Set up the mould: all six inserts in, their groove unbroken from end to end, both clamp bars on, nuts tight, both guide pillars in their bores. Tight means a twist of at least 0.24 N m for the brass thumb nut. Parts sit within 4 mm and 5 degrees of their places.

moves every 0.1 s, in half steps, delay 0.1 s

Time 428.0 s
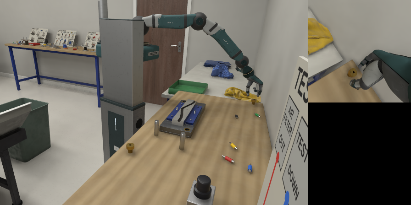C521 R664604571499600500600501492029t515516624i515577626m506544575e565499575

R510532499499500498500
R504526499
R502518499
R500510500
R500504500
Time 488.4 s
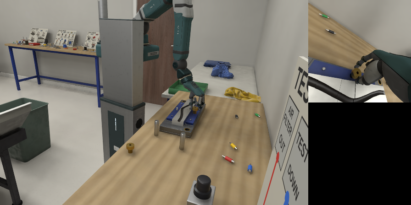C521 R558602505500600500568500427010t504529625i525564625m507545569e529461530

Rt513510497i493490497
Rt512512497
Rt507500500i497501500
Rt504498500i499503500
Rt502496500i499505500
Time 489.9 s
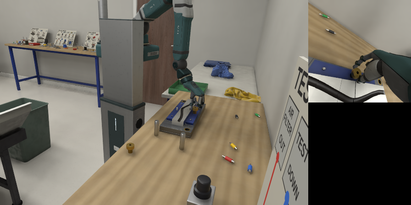C521 R558602505500600500568500427004t499534625i531560625m507545569e529461530

Rt511506499i493493497
Rt512507499i492493497
Rt513507498i492493497
Rt514508498i493492497
Rt513510497i493491497
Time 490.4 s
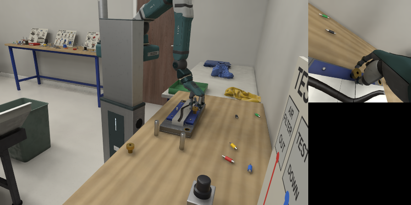C521 R558602505500600500568500427012t504528625i523565626m507545569e529461530

Rt513511497
Ri497489497
Rt505499500i498502500
Rt503496500i499505500
Rt501496500i499505500
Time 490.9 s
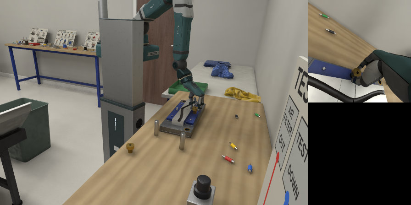C521 R558602505500600500568500427017t514525625i515568626m507545569e529462530

Rt495498500i505503500
Rt487502500i512498500
Rt482507500i517493500
Rt485509499i514491499
Rt494510499i506491499
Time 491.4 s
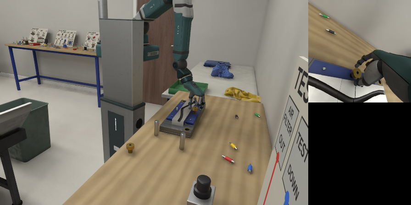C521 R558602505500600500568500427016t500525625i529567626m507545569e529461530

Rt504511499i497490498
Rt509512499i493488497
Rt511507500i494491498
Ri494492498
Rt511506499i494493497
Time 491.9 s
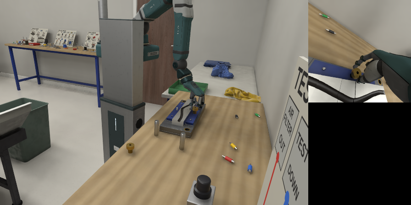C521 R558602505500600500568500427004t499533624i531560625m507545569e529461530

Rt512507499i493493497
Rt512507498i492493496
Rt514508498i492492497
Rt514509497i492491497
Rt513511497i494490497
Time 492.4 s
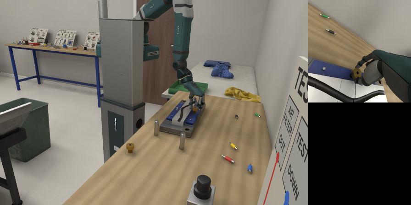C521 R558602505500600500568500427012t506528625i522566625m507545569e529462530

Rt511512497i496489497
Rt505500500i497501500
R500500500t503497500i498504500
Rt502496500i499505500
Rt498497500i502503500
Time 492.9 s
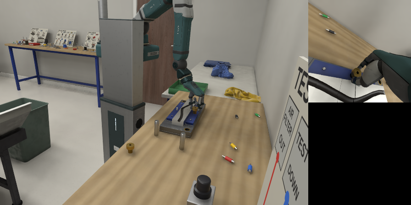C521 R558602505500600500568500427018t515524625i514569626m507545569e529462530

Rt490500500i509500500
Rt483505500i515495500
Rt483509499i516492499
Rt491510499i510491499
Rt500511500i501490499
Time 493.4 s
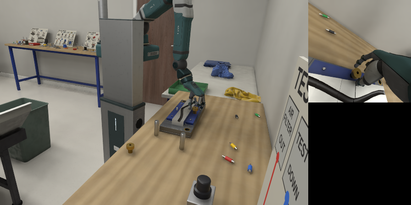C521 R558602505500600500568500427013t497528625i531566625m507545569e529462530

Rt507512500i494489498
Rt510511499i493489497
Rt510507500i494492498
Rt510506499i494492497
Rt511506499i493493497
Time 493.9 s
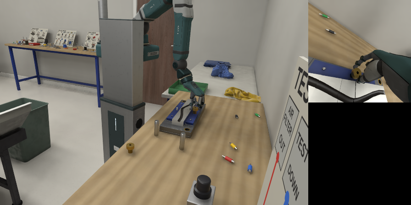C521 R558602505500600500568500427005t499533625i530561625m507545569e529462530

Rt513507499i493493497
Rt513508498i492493497
Rt514509498i492492497
Rt514510497i493491497
Rt513511497
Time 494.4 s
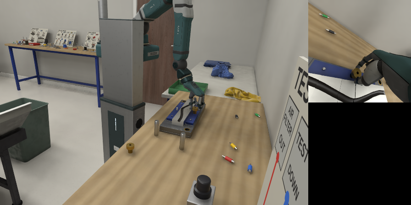C521 R558602505500600500568500427013t507527625i519566626m507545569e529462530

Ri498489497
Rt507498500i498503500
Rt506496500i498506500
Rt504496500i499506500
Rt495498500i506502500
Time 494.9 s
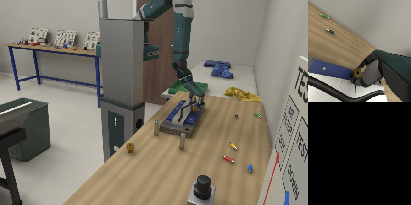C521 R558602505500600500568500427019t515523625i515570625m507545569e529462530

Rt486503500i513497500
Rt482508500i517492500
Rt487510499i513491499
Rt496510499i504491499
Rt505511499i496490498
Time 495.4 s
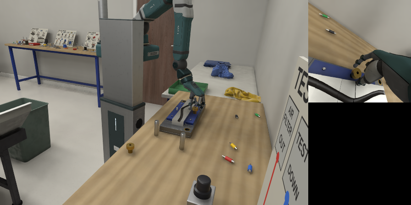C521 R558602505500600500568500427010t496530624i533564625m507545569e529462530

Rt510512500i493488498
Rt510507500i494492498
Rt510506500
Rt511506499i494493497
Rt513506499i493493497
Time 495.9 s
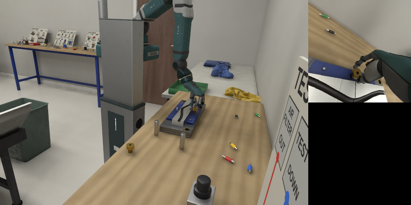C521 R558602505500600500568500427004t499533624i529560625m507545569e529462530

Rt514506499i492494497
Rt516506499i492493497
R498500499t516508498i492492497
Rt517509498i493491497
Rt517510498
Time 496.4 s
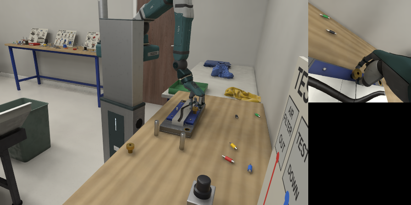C521 R558602505500600500568500427011t502529623i519565625m507545569e529462530

Rt513497501i497503500
Rt512494501i498506500
Rt510495501i498506500
Rt499497500i503504500
Rt489501500i511500500
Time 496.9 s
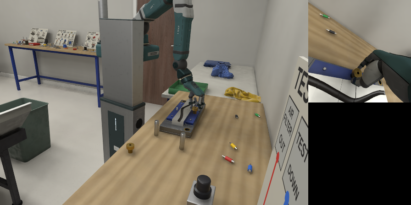C521 R558602505500600500568500427020t515523625i514571625m507545569e529462530

Rt483506500i517494500
Rt484509500i515491500
Rt492510499i507491499
Rt502511500i498490499
Rt509512500i494488498
